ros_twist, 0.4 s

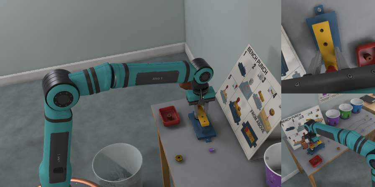R 638 380 72, 0 0 -100, -91 -41 0, 31. Camera 828 -880 1228, -26 73 -63, 96 25 -11

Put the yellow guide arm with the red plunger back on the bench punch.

twist: {linear: {x: -0.001, y: -0.001, z: -0.041}, angular: {x: 0.00, y: 0.00, z: 0.00}}
gripper: {position: 0.021}
